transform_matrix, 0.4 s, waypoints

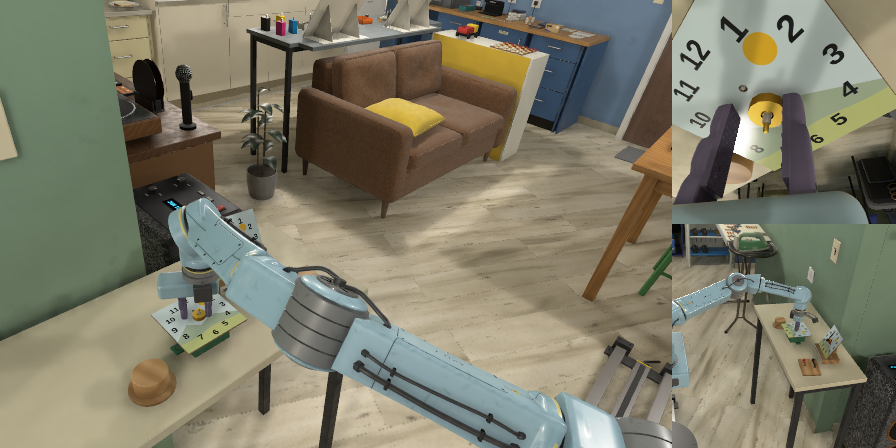R 746 122 68, 0 0 -100, -55 -84 0, 32. Base. Camera 156 480 729, 53 -65 -55, -73 -68 10
matrix: 0.838 -0.545 -0.001 0.746 -0.545 -0.838 -0.001 0.122 0.000 0.002 -1.000 0.068; gripper: 0.032
base: 0.000 0.000 0.000

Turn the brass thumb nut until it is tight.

matrix: 0.994 -0.110 0.000 0.751 -0.110 -0.994 -0.002 0.117 0.000 0.002 -1.000 0.068
